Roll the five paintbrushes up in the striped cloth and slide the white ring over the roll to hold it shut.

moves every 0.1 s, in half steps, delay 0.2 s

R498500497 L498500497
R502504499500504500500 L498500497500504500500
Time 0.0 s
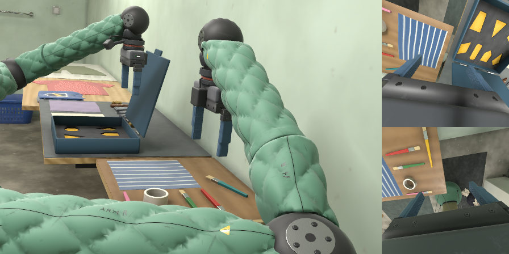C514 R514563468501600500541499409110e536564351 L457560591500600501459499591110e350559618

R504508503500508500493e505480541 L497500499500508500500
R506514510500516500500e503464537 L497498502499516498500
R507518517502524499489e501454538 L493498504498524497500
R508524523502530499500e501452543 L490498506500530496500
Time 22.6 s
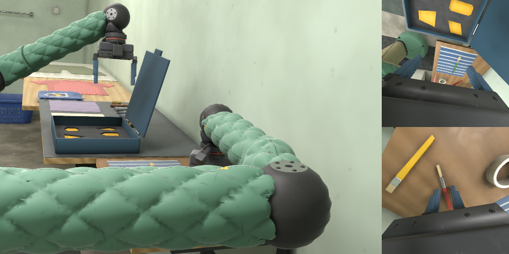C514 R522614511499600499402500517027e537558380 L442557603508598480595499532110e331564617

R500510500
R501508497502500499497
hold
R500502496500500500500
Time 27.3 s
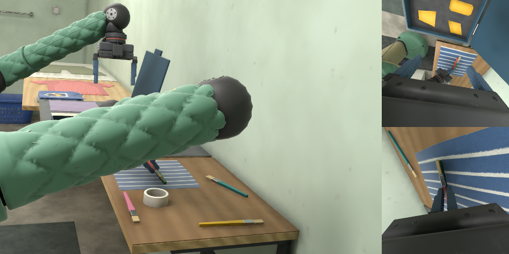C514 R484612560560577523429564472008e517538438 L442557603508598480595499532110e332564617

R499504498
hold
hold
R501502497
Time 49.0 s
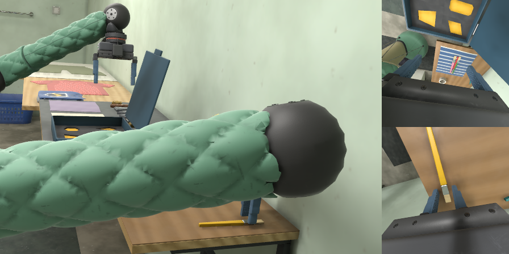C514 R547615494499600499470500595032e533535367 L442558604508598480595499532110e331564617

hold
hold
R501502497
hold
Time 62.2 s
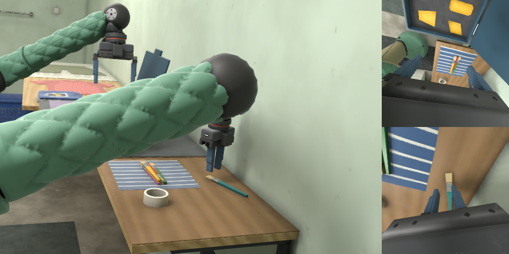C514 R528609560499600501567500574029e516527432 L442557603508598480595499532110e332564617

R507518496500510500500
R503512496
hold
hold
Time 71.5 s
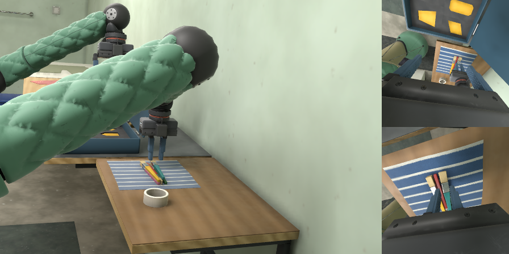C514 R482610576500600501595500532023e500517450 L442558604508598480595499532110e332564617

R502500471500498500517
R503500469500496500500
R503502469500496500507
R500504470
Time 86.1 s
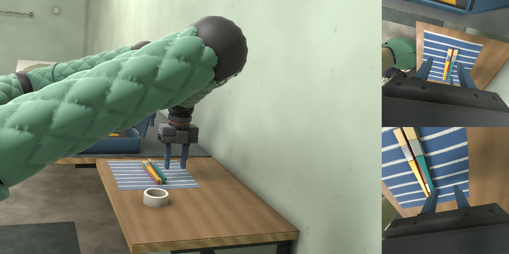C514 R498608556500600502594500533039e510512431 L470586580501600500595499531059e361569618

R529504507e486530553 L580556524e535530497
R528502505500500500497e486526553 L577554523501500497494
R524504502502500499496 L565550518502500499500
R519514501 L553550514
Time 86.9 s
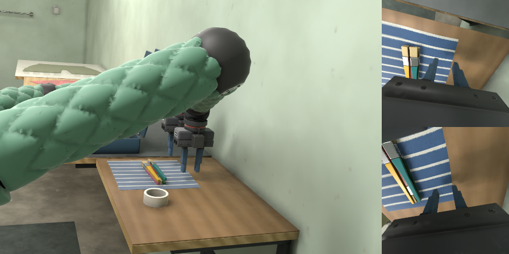C514 R509611558500600502594500533032e511516432 L499609588501600501595499531035e382576615

L500508496
R501502497500500500497
L500500496502500499496
hold
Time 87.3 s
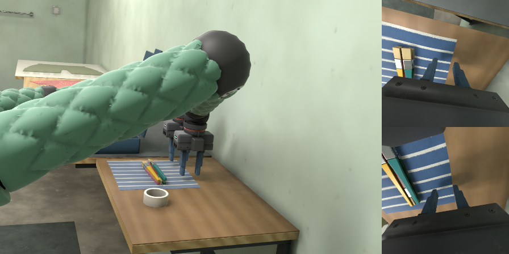C514 R509613558499600502594500533037e512518432 L500613589501600500595499531038e382578615

hold
hold
hold
R500500496500500500504 L501500497
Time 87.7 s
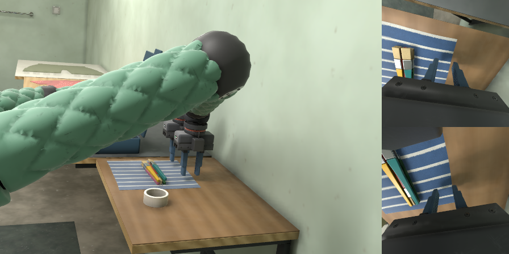C514 R509613558499600502594500533033e512518433 L500613588502600501595498531034e382578615

hold
R501500497
R501500497500502500497
hold
hold
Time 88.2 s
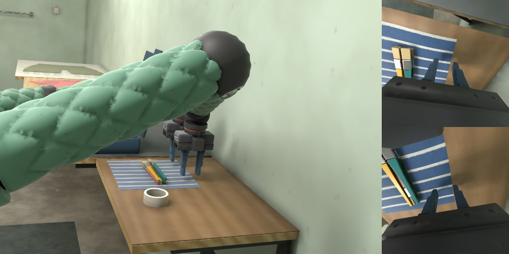C514 R509613558499600502594500533037e512518433 L500613589502600501595498531034e382578615

R499504498 L498502497498500501503
R499508498499498498497 L497504495499500503497
R499510498 L495510496
R498512497 L494512497
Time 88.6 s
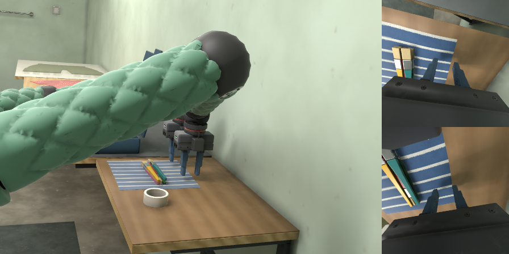C514 R509613558499600502595500533034e512518433 L500613589502600500595498531037e382578615

R500512496 L492512498
R500512496 L495510498
R500510496 L498510497498500501500
R500508496500500500503 L500508496
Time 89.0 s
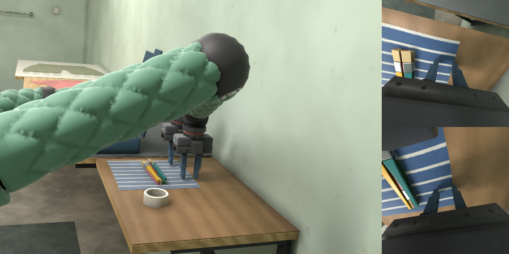C514 R509616558500600501594500533031e512519434 L499616589501600500595499531031e381579615

R500506496 L501506497500500500503
R500506496 L499506498
R500506496502500499496
R500504496 L498502497500500500496
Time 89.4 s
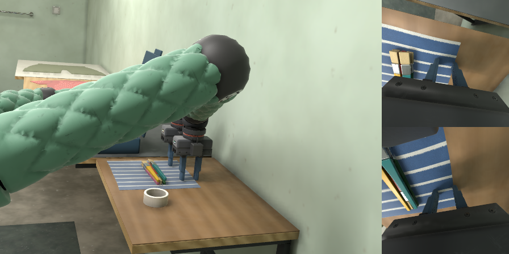C514 R509617558500600501594500533034e512519434 L499617589500600500595500531031e380580615

hold
hold
hold
hold
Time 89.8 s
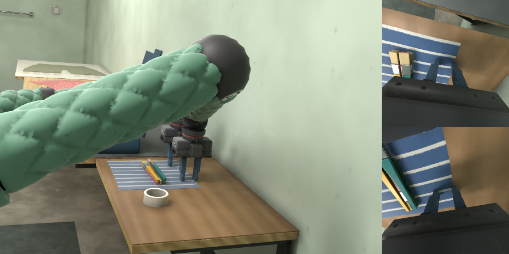C514 R509618558500600502594499533030e512519434 L499617589501600500595499531030e380580615

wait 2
R501504497500500500496 L501504497500500500496
R498504497 L498504497
R498502497500500500495 L497504495501500502495
R496504497500500500496 L497504495501500502496
R495504496500500500495 L497504495500500500495e483504503
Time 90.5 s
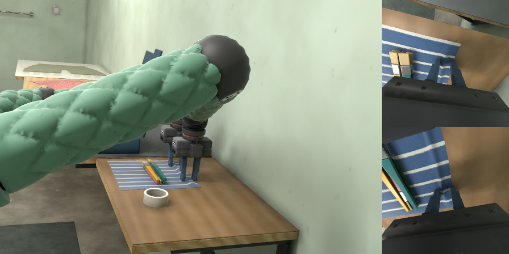C514 R509618558500600502594500533026e512520434 L499617589501600500595499531026e380580615

R495504496500500500496 L495504496498500501496
R495504496500500500495 L494504494498500501495
L494504494
R497502495500502500495 L494504494501500502495
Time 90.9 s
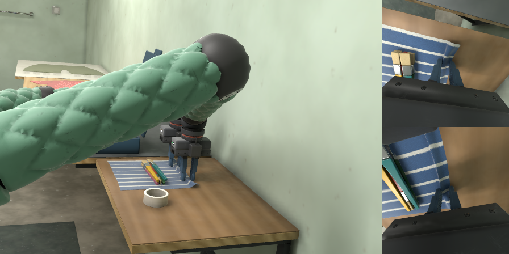C514 R508618558500600501594500534015e512519434 L498617588501600500595499531015e379579616

R497502495
R497502495500500500497 L495504496500500500497
R497502495 L494504494
R495502496500500500497 L494504494500500500497
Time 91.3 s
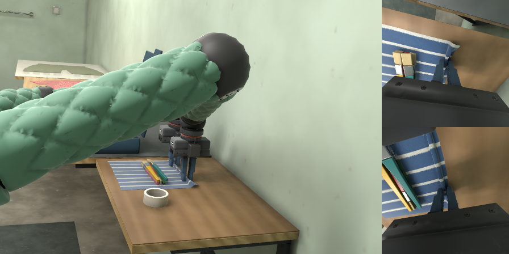C514 R507618558500600501594500533010e512519434 L497617588501600500595499531010e379579616

R497502495 L495504496
R497504495 L495504496
R497504495 L495504496
R497504495 L495504496
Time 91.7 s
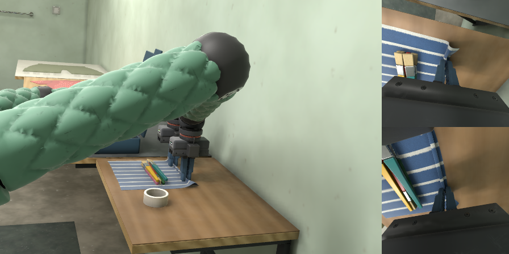C514 R506618557500600501594500533005e512518434 L496617588501600500595499531005e378579616

R497504495500500500505 L495504496499500503505
hold
L499504498500500500500
hold
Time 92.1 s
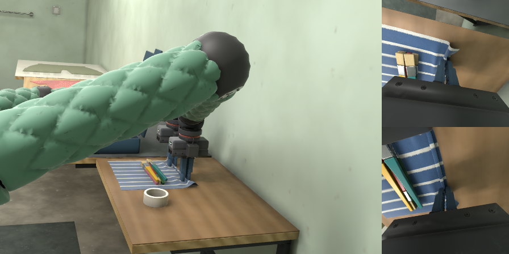C514 R506618557500600502594499533006e512518433 L495617588500600500595500531006e377579616

hold
R500498496 L498500497
R497494495 L497496495
R496484493 L494488494
R494476494 L493480492
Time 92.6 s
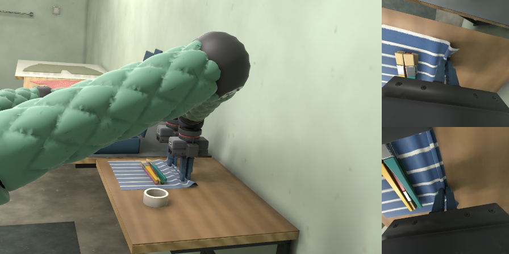C514 R506618557500600501594500533006e512518433 L495617588501600500595499531006e377579616

R492472493 L491476491
R492476493 L491476491502500499500
R492476493500498500500 L491476491501500497500
R489476492 L489476492503500496500
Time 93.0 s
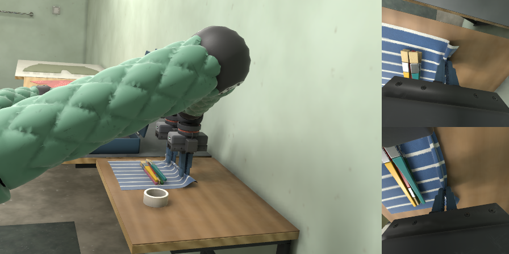C514 R505613557500600501594500533006e511515432 L494614587501600500595499531005e376578616

R486476492501498497500 L487476493502500495500
R484478493501496497500 L486478492502500495500
R483482491 L484482493502500495500
R482486489499498498500 L484484493503500494500
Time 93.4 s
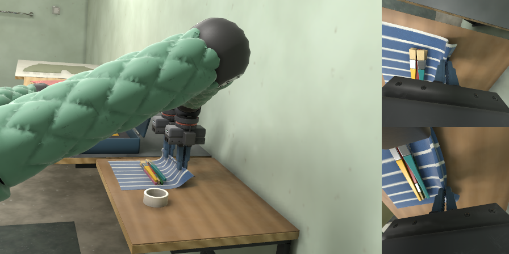C514 R502608556501600502594499534006e510512430 L492609586504600501595496531005e374577617

R480486488501496497500 L482484489502500492500
R479486487501496497500 L482484487502500492500
R479488487501496497500 L480486488502500492500
R477490488501496497500 L478490489504500491500
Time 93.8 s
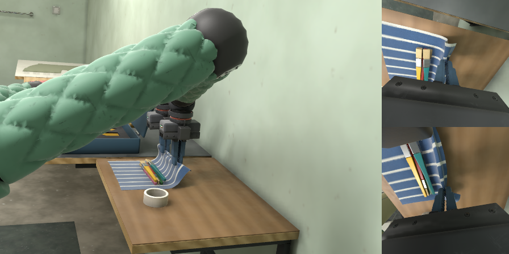C514 R498604554502600502593497537006e509508429 L488605585509600503595491531005e369576617

R475492489501496497500 L477494488504500491500
R475494489501494497500 L477496488504500491500
R474498487501494497500 L478498489503500489500
R474502487501494497500 L478500489505500488500
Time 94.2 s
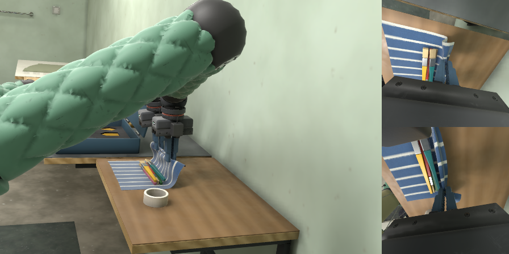C514 R493602552504600503592495540006e507505428 L483603583516599505594483531005e362575618

R475504489501494497500 L478502489504500486500
R478504489500494496500 L478504489504500486500
R478508489500492496500 L479508491506500485500
R477512488500492496500 L481512490506500485500
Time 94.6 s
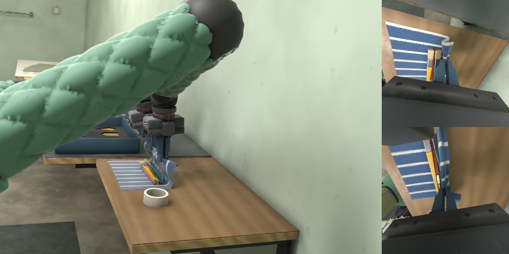C514 R488602550506600504590493544006e506502427 L478603581525597508592474530005e354575618

R480514488501492497500 L482514489506500485500
R481518490503492496500 L483514491506500485500
R483520491502494495500 L486516492504500486500
R483522491500494496500 L487518493504500486500
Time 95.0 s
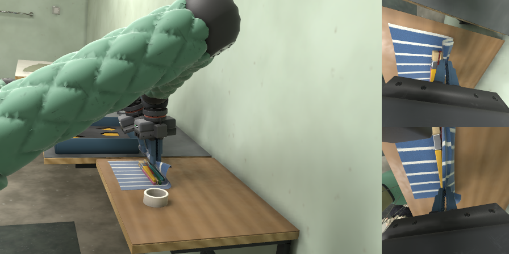C514 R483604549509600504587490549006e505501428 L474605580535593512588463529005e345576618

R487522493500494496500 L487518493505500488500
R492522493501496497500 L490516494504500491500
R496520493 L493514492503502494500
R499518494500498500500 L496512493
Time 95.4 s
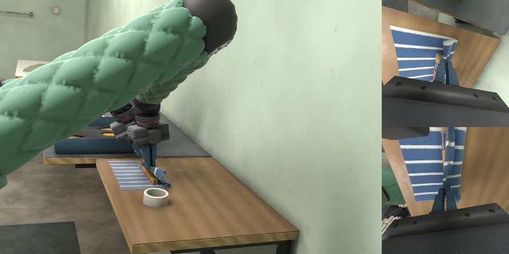C514 R479608548512599505584487553006e504500429 L471608579544588515584453528005e336576617

R499512494499498498500 L498508497501500497500
R498508497 L498506497
R498504497 L498502497
R500502496
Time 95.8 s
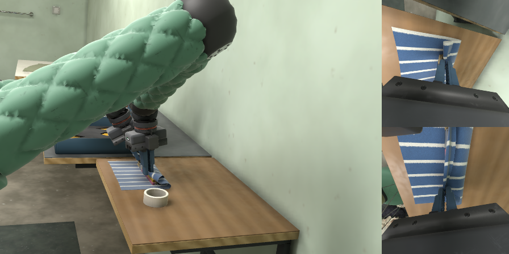C514 R479612547512599506583487554006e504501430 L470611578548587516582450527005e333576617

hold
hold
R497500495500500500515 L497500495500500500514
R492500493500500500517 L492500493
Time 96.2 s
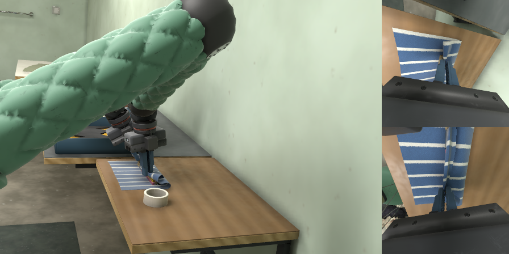C514 R478612547513599506583486555006e504501431 L470611578548586516582450527005e333576617

R489500492 L490500494
R490500494500500500511 L492502493500500500511
R492502493 L492502493
R491502491 L493502492
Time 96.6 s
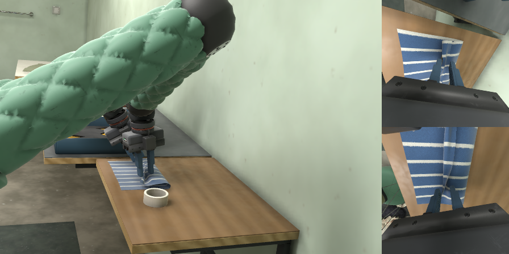C514 R477612547513599506583486555033e503501431 L468611578548586516582449527029e331576617

hold
R498500497
hold
hold
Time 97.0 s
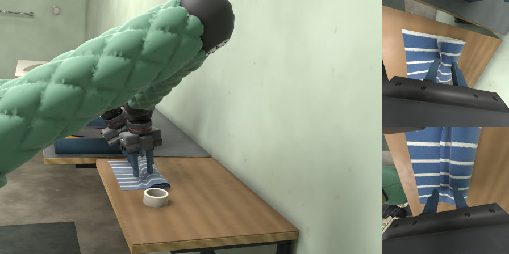C514 R475612546513599505583487555034e503500431 L467611577548586516582449527030e330576617

R499498498502500499505 L497498495500500500505
R499496498502500499506 L494496494500500500508
R498492497 L492494493
R500490496500500500505 L489492492501500502507
R503488496 L488490491499500503500
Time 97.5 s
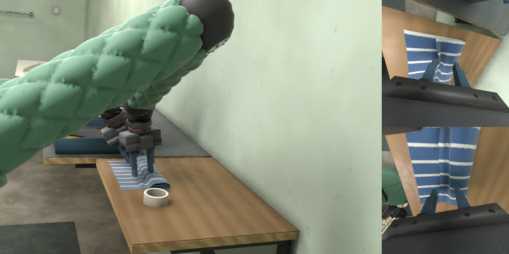C514 R475612546513599506583486555040e503500431 L466611577548586516582449527038e329576616

R503488498499500503506 L491490491498500505506
R503488498498502505500 L496488493497500511500
R505488497498504505506 L501488493494500517505
R506488494497504506500 L503488494493500520500
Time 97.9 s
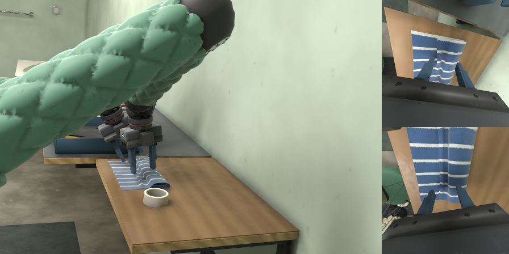C514 R475609546511599505583487555051e503499429 L464609576545588515583452528051e328575616

R506488494498504508505 L504488495492500523506e514494504
R504488495498504508500 L504488495492500523500
R506488494498504508506 L505484497492500523505
R504486495498504508500 L503486498494500522500
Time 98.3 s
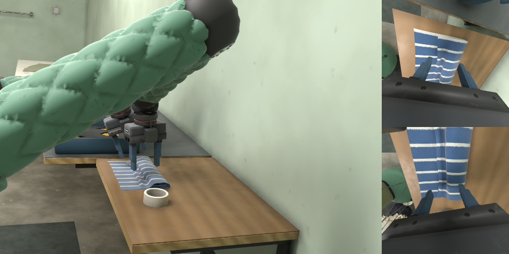C514 R476606546506600503585493552062e505501427 L464606576532594510589467530062e336574618

R505490497499504507500 L503488496493500520500
R505492497498504505500 L503490496494500515500
L503494496497500511500
R500498496
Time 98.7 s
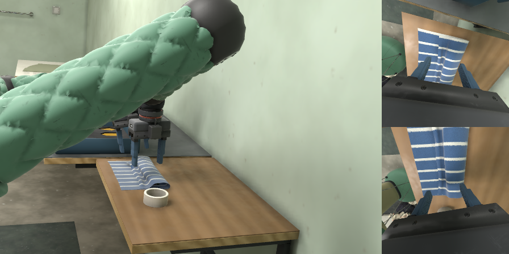C514 R477604545501600502587498550068e507503425 L465603576518598506593481531067e345574618

R500500496500500500505 L501498497499500503505
L501498497500500500500
hold
R501500497500500500497 L500502496500500500497
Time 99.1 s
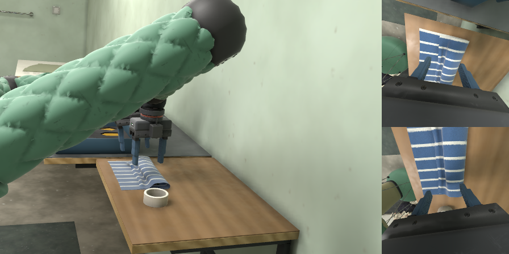C514 R478603545500600501587500549073e507504425 L465602576513599504594486531073e348573618

hold
hold
hold
R492506493502500499497 L494504494500500500497
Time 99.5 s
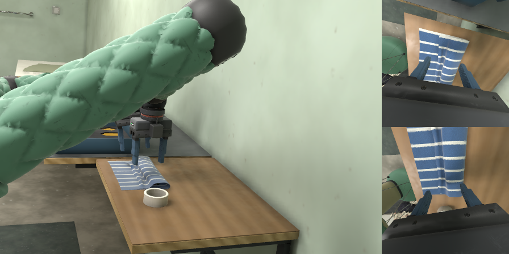C514 R478603545500600501587500549070e507504425 L465602576514599504594486531069e348573618

R482512492501498497495 L489512492499500503495
R475518491502498495495 L482518489500500504495
R469524490503498494495 L478524485498500505495
R466526489503496494495e468496561 L475526484498500505495
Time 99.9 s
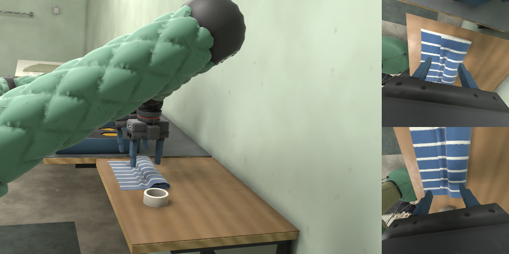C514 R476604545500600502587499550065e507503425 L464604576513599504594487531064e347574618

R469526490503496494495e452480566 L479526487498500505495
R479526491502498495500e449482565 L485524490499500503495
R491526491e462502560 L491524491499500503496
R500524496e476514555 L499522494
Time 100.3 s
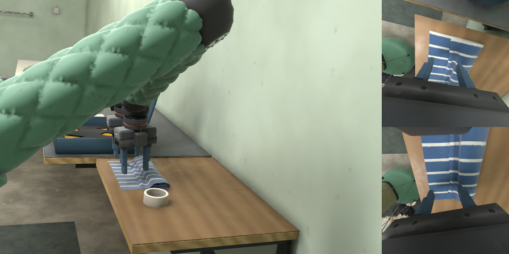C514 R469610543506600504585493552055e502498429 L459610573509600503594491532051e344574618

R501522497e482522554 L504522495
R501520497e485524552 L503518496
R499514498e486524549 L499512498
R498510497e485524547 L498510497
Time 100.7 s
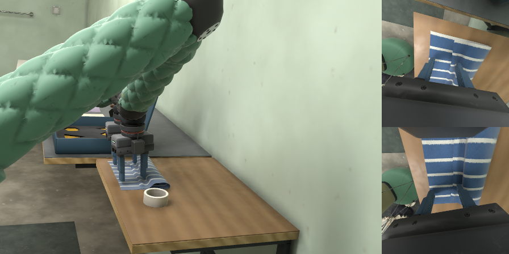C514 R468615543506600504585493552055e498495432 L459614573508600503595491532050e344575618

R500510496e487524546 L498512497
R501508497 L501508497
L501506497
R501506497
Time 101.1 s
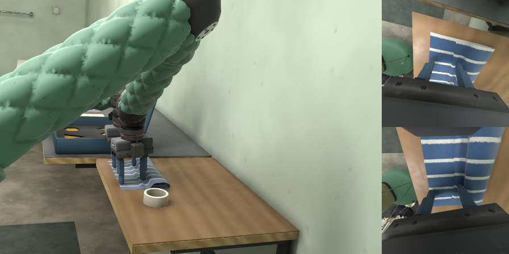C514 R468617543506600504585493552055e497495433 L458617573508600503594492532050e343576618

hold
hold
hold
R502508499502500499505 L503506496501502497503
R503508498
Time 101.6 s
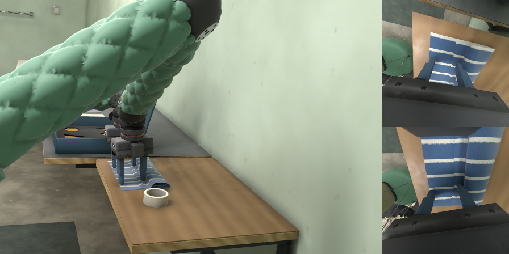C514 R468617543506600503585493552055e497495434 L458617573508600503595492532050e343576618

R506508499501500497508 L503506498500500500506
R506508499499500498500 L505506497
R506508499500500500505 L505506497500500500503
R507508501
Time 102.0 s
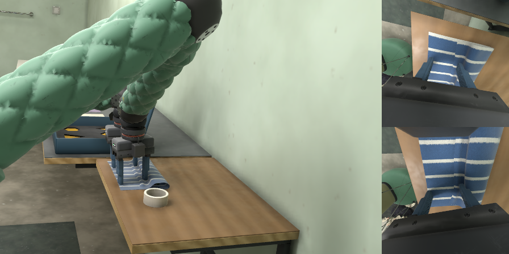C514 R469617543505600503585494552065e497496433 L459617573507600503595492531057e343576618

R507508501501500497505 L503506498501500497503
R507508501 L503506498
R506508499501500497505 L503506498502500499503
R509508500 L505506497
